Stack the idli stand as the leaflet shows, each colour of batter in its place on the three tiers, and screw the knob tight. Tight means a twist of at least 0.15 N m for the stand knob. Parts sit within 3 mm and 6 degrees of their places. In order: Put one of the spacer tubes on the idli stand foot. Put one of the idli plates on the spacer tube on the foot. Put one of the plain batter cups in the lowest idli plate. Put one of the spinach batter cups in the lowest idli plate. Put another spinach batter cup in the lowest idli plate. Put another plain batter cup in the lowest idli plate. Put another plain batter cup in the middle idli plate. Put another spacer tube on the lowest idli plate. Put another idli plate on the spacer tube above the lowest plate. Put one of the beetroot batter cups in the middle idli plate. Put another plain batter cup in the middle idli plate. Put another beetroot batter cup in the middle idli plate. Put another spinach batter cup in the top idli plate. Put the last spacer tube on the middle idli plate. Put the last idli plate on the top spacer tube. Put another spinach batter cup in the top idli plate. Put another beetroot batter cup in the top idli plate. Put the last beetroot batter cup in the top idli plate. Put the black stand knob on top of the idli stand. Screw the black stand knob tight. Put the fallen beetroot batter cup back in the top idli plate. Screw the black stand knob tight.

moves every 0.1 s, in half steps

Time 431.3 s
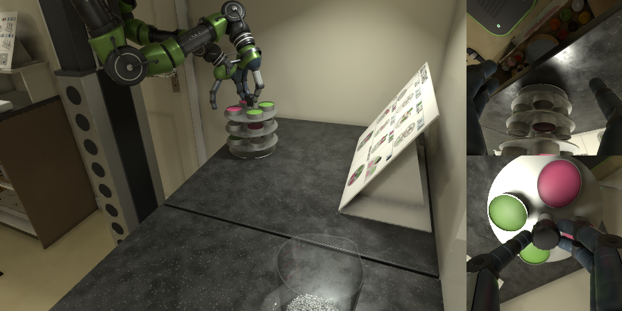C529 R508576487500600500443500582027t500478646i512523647m488522647e424539459 L490596532508597475595500533109t500564646i512438647m488437647e389519564

Rt500518492i500484494m500486495
R500500498t500517493i500485495
R498500498500498500500
Rt500516494
hold
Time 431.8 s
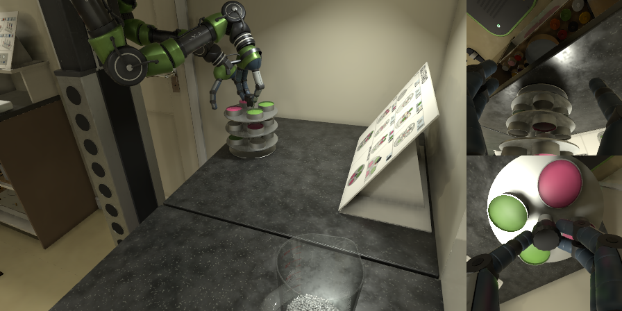C529 R508577487500600500442500582025t500479644i512522646m488521646e424539459 L490596532508597475595500533109t500564646i512438647m488437647e389519564

R498500498500498500500
hold
R498500500500498500500
hold
R498500498500498500500
hold
R496500501500496500500
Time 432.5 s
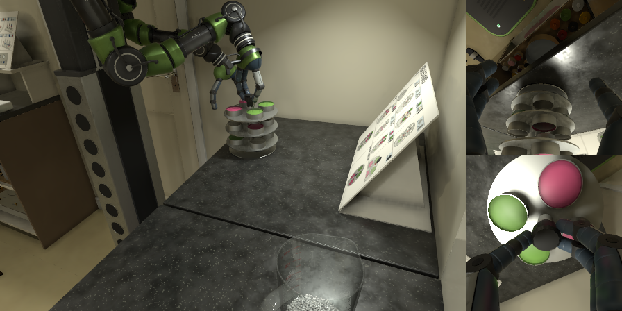C529 R508577487500600501441500581025t500479644i512522646m488521646e424539459 L490596532508597475595500533109t500564646i512438647m488437647e389519564

R498500500
hold
hold
R496500501500498498500
hold
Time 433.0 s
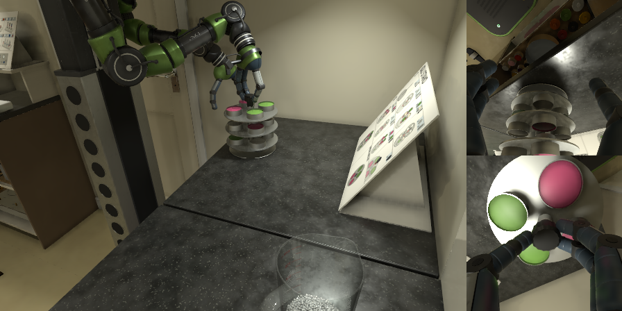C529 R508577487500600501440500580025t500479644i512522646m488521646e424539459 L490596532508597475595500533109t500564646i512438647m488437647e389519564

R496500501500496500500
hold
hold
hold
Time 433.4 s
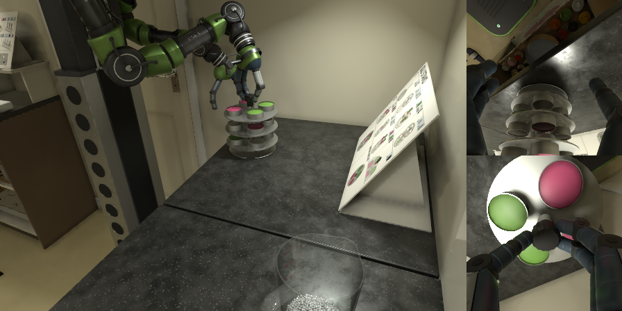C529 R508577487500600501439500579025t500479644i512522646m488521646e424540458 L490596532508597475595500533109t500564646i512438647m488437647e389519564

R496498501500498500500
R496498501500496500500
hold
hold
hold
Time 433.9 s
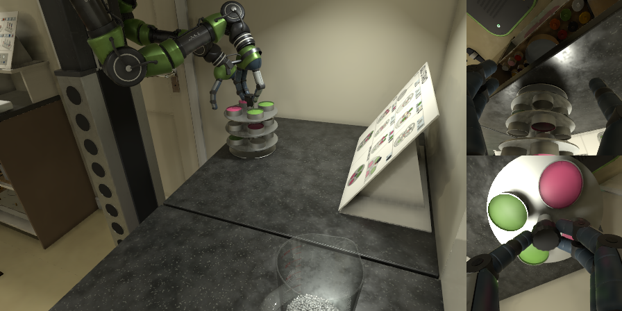C529 R508577487500600500438500578025t500479645i512522646m488521646e424540458 L490596532508597475595500533109t500564646i512438647m488437647e389519564

R496500499500496498500
hold
R498498498
hold
R498498498500498500500
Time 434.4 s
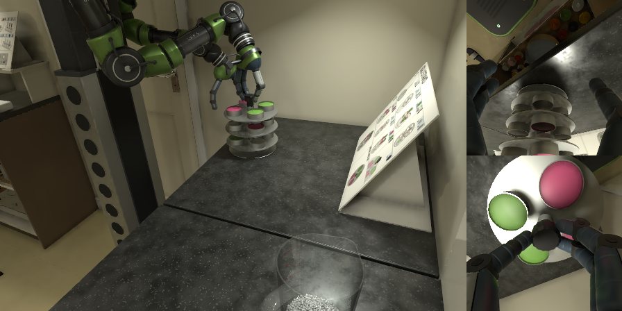C529 R508577487501600500437500578025t500479644i512522646m488521646e423540458 L490596532508597475595500533109t500564646i512438647m488437647e389519564

hold
R498498498500496500500
hold
hold
